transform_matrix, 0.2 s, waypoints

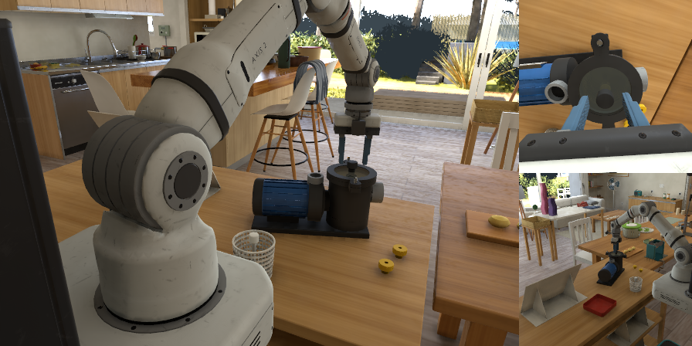R 715 -82 202, 0 0 -100, 36 -93 0, 51. Base. Camera -240 -296 528, 83 43 -36, 46 -89 1
matrix: 0.934 0.357 -0.005 0.715 0.357 -0.934 -0.001 -0.082 -0.005 -0.001 -1.000 0.202; gripper: 0.051
base: 0.000 0.000 0.000

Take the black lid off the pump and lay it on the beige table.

matrix: 0.934 0.357 -0.002 0.714 0.357 -0.934 -0.001 -0.083 -0.002 0.001 -1.000 0.186
base: 0.001 0.000 0.000
